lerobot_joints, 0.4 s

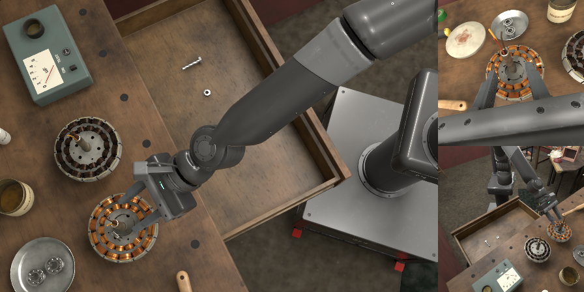R joints 92 33 39 102 66 0 88, 445 -621 276, 60 -54 -59, -67 -74 0, 47. Camera 492 -436 1132, -25 -8 -97, -31 95 0
{"j1.pos": 92.1, "j2.pos": 33.3, "j3.pos": 39.5, "j4.pos": 101.9, "j5.pos": 66.3, "j6.pos": -0.1, "j7.pos": 88.4, "grip.pos": 43}

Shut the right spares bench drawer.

{"j1.pos": 92.0, "j2.pos": 32.7, "j3.pos": 39.0, "j4.pos": 102.2, "j5.pos": 66.4, "j6.pos": 0.4, "j7.pos": 88.6, "grip.pos": 43}
